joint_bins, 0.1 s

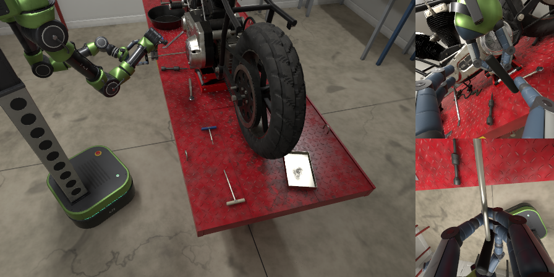R joints -6 20 96 43 -80 132, 631 -60 966, 13 23 -97, -48 -84 -26, 0, tips 0 -3 143, 12 3 145, -12 3 146. L joints -13 -5 107 49 -60 -3, 592 -12 991, 87 -49 0, -35 -62 -71, 106, tips 0 63 145, 12 -60 146, -12 -60 147. Torso joints 643. Base. Camera -156 -1315 1906, 46 46 -76, 72 -69 2

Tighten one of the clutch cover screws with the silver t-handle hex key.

128 128 128 128 128 128 0 128 128 128 128 128 128 128 128 128 128 128 128 128 128 128 213 128 128 128 128 128 128 128 128 128 128 128 128 128
